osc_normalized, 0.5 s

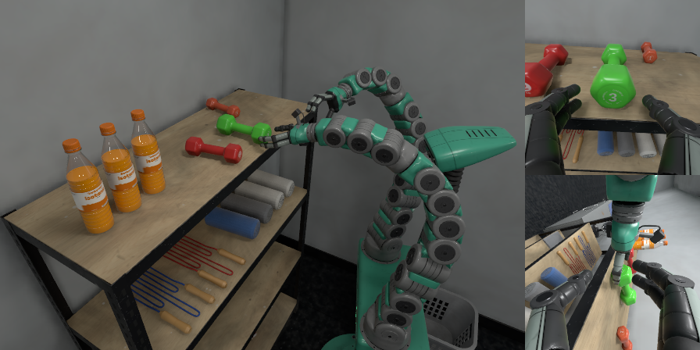R 414 -68 1575, 53 77 -36, 30 22 93, 55, tips 0 -37 145, 12 36 146, -12 36 146. L 548 23 1536, 92 -25 -30, -26 -96 0, 88, tips 0 52 146, 12 -53 147, -12 -53 147. Camera 324 1015 2061, 21 -80 -56, -97 -25 0

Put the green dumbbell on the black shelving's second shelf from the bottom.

[0.000, 0.000, 0.000, 0.000, 0.000, 0.000, 0.11, 0.000, 0.000, 0.000, 0.000, 0.000, 0.000, 0.000, 0.000, 0.000, 0.222, -0.068, -0.074, 0.000, 0.000, 0.000, -0.44, 0.000, 0.017, 0.000, 0.000, -0.010, -0.003, 0.000, -0.010, -0.003]
